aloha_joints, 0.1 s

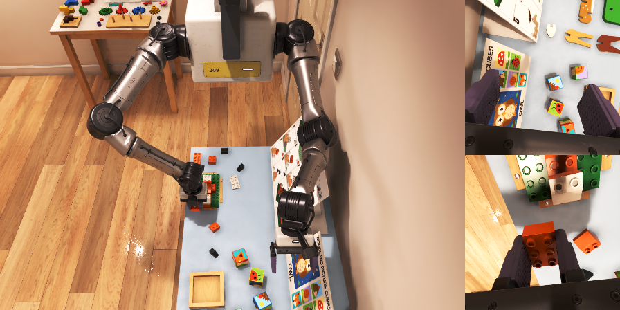R joints 82 30 -122 102 72 -56 -99, 451 -145 79, 1 0 -100, 2 100 0, 30. L joints 68 9 -40 50 28 -74 23, 794 161 307, 57 0 -82, 0 -100 0, 94. Torso joints 396. Base. Camera 1211 20 1285, -64 -2 -77, 0 100 -2
[1.181, 0.151, -0.697, 0.865, 0.487, -1.287, 0.410, 1.00, 1.425, 0.532, -2.134, 1.786, 1.262, -0.985, -1.732, 0.32, 0.396, 0.000, 0.000, 0.000]

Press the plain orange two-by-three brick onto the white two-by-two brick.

[1.182, 0.152, -0.697, 0.866, 0.487, -1.290, 0.410, 1.00, 1.431, 0.544, -2.141, 1.940, 1.185, -1.030, -1.588, 0.01, 0.396, 0.000, 0.000, 0.000]
